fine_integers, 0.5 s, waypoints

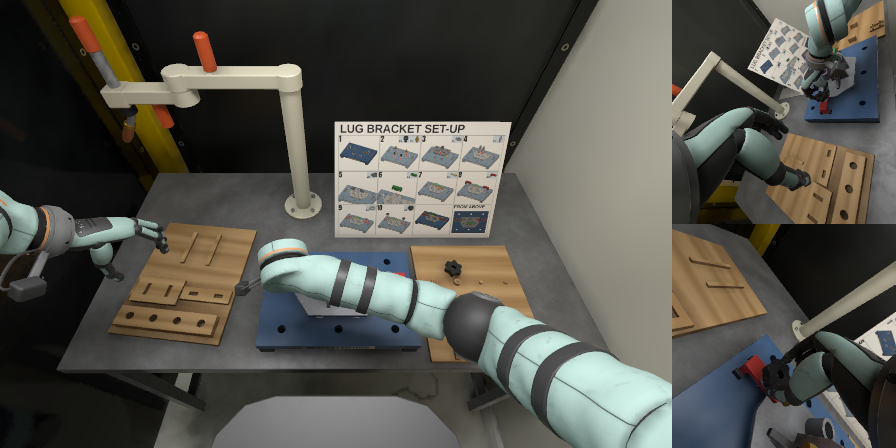R 420 110 99, -1 1 -100, 99 16 -1, 17, tips 10 19 104, 14 61 105, 5 37 56. L 347 318 262, -1 -1 -100, -77 64 0, 60, tips 13 -3 104, 20 -75 105, 5 -76 105. Base. Head 0 50. Camera 82 3 689, 62 0 -78, 0 -100 0
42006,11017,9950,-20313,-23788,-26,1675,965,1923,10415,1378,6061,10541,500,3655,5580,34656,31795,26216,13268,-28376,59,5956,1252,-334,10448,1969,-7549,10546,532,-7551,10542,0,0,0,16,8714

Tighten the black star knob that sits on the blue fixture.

42050,10896,9973,-24236,-20028,-17,147,1898,5670,8711,1925,2268,8658,500,3710,5350,34701,31798,26217,13268,-28379,63,5975,1253,-303,10446,1965,-7570,10544,540,-7501,10542,-5,-5,-2,13,8715
